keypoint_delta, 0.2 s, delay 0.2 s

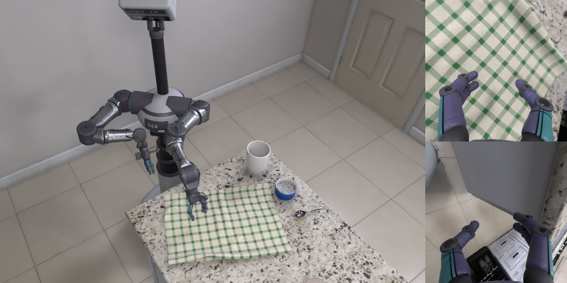R -271 1304 1049, 24 81 -54, 42 -59 -69, 44, tips 0 -28 96, 8 27 97, -8 27 97. L -41 1211 764, 21 87 -44, -68 -19 -71, 48, tips 0 31 96, 8 -28 97, -8 -28 97. Camera 2186, 1 73 69, 100 -1 0

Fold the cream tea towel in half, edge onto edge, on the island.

R500500500498503503502497497t500499500i500500500m500500500 L482494506501517529470515541t500499500i500499499m500499500
